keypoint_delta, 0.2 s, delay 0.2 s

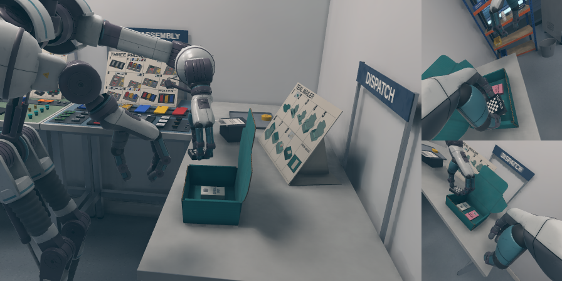R -151 397 818, 0 100 0, 96 0 27, 36, tips 21 30 153, 30 86 154, 6 86 154. L -17 456 1113, 0 100 1, -30 -1 96, 48, tips 22 -22 153, 30 -90 155, 5 -91 154. Base. Camera 1447, 1 36 93, 100 -4 0

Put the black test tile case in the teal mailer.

R500500499496501500505501502t500500500m500500500 L533506409518501486484500510t502479496i500514497m500508498 B500500500
